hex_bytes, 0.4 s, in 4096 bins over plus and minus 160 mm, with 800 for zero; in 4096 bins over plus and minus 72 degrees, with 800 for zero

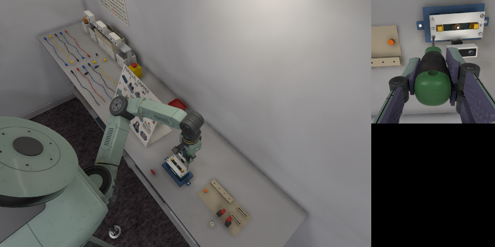R 42 858 451, 0 100 0, -60 0 80, 31. Base. Camera 1094, 2 81 59, 100 -3 0

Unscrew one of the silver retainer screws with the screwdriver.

8188088048017F5702FF0800800800
